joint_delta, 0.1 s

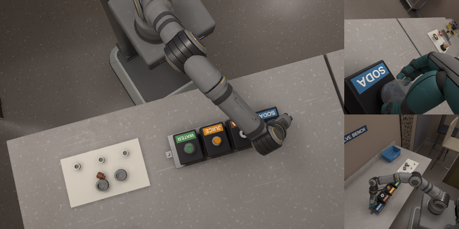R joints 13 52 30 61 14 66 -88, 573 136 90, 1 -1 -100, 2 100 -1, 42, tips 13 12 105, 17 66 105, 3 66 105. Torso joints 537. Base. Camera 484 -203 1094, -11 8 -99, 54 84 0

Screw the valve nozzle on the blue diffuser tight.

R452604509310453678400492t500505500i500496500m500495500 B500500500
